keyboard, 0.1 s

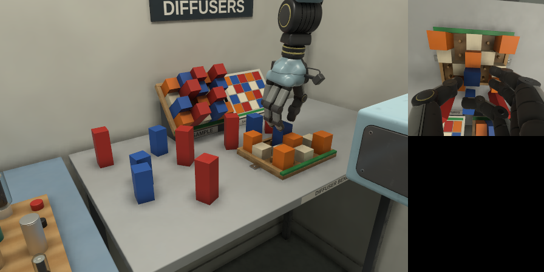R 223 306 827, -6 100 6, -83 -2 -56, 57, tips 0 -41 176, 30 37 178, 0 39 178, -30 -17 149. Base. Camera 1286, -1 40 92, 100 2 0

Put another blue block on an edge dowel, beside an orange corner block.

> a9 r2 s6 x1
